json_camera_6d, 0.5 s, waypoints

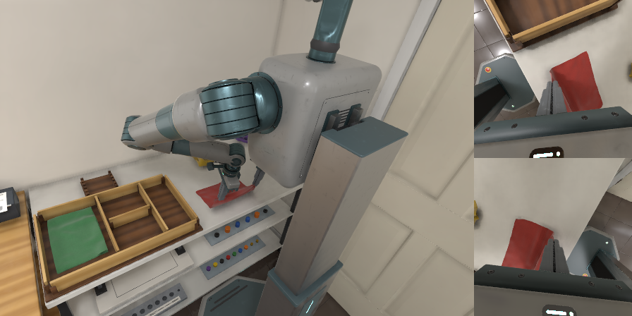R 91 117 1242, -24 70 68, 75 58 -33, 2. L -69 169 1131, -25 70 67, -33 -71 62, 2. Base. Camera 855, 12 -82 -56
{"right": {"position": [0.091, 0.117, 1.242], "rotation": [0.619, -0.427, 0.659, 0.748, 0.576, -0.330], "gripper": 0.002}, "left": {"position": [-0.069, 0.169, 1.131], "rotation": [-0.910, 0.067, -0.408, -0.330, -0.714, 0.618], "gripper": 0.002}, "base": [0.000, 0.000, 0.000]}

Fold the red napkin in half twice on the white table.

{"right": {"position": [0.072, 0.090, 1.251], "rotation": [0.758, -0.292, 0.583, 0.636, 0.531, -0.561], "gripper": 0.000}, "left": {"position": [-0.088, 0.138, 1.139], "rotation": [-0.826, 0.228, -0.515, -0.545, -0.555, 0.628], "gripper": 0.000}, "base": [0.000, 0.000, 0.000]}
